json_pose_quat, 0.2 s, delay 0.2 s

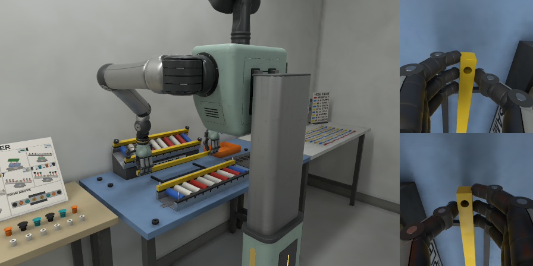R 580 -404 81, 12 -1 -99, -99 0 -12, 13, tips 0 -17 145, 23 15 146, 0 14 147, -23 14 147. L 583 74 80, 12 0 -99, 99 0 12, 14, tips 0 16 144, 23 -15 147, 0 -15 146, -23 -15 146. Base. Camera -538 745 579, 70 -67 -23, -69 -73 0
{"right": {"position": [0.580, -0.404, 0.081], "rotation": [0.042, -0.706, 0.706, -0.047], "gripper": 0.013, "thumb": [0.000, -0.017, 0.145], "index": [0.023, 0.015, 0.146], "middle": [0.000, 0.014, 0.147], "ring": [-0.023, 0.014, 0.147]}, "left": {"position": [0.583, 0.074, 0.080], "rotation": [0.045, 0.707, 0.705, 0.042], "gripper": 0.014, "thumb": [0.000, 0.016, 0.144], "index": [0.023, -0.015, 0.147], "middle": [0.000, -0.015, 0.146], "ring": [-0.023, -0.015, 0.146]}, "base": [0.000, 0.000, 0.000]}

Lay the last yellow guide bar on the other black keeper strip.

{"right": {"position": [0.502, -0.401, 0.114], "rotation": [0.039, -0.706, 0.706, -0.040], "gripper": 0.000, "thumb": [0.000, -0.005, 0.140], "index": [0.023, 0.010, 0.145], "middle": [0.000, 0.008, 0.145], "ring": [-0.023, 0.006, 0.144]}, "left": {"position": [0.504, 0.078, 0.114], "rotation": [0.038, 0.707, 0.705, 0.036], "gripper": 0.000, "thumb": [0.000, 0.005, 0.140], "index": [0.023, -0.007, 0.144], "middle": [0.000, -0.010, 0.144], "ring": [-0.023, -0.010, 0.144]}}
